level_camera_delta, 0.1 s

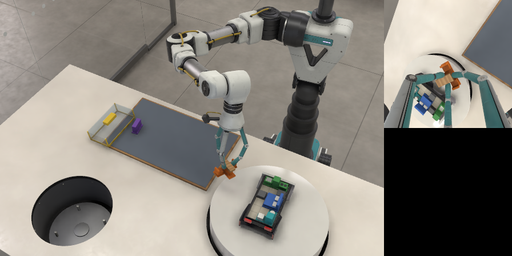R 77 1188 901, -8 95 -30, 43 30 85, 23, tips 0 -17 200, 15 9 199, -16 9 199. Base. Camera 1374, -2 75 67, 100 3 0

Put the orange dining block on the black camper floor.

R536490448504478500485t500505499i496497499m506496498 B500500500
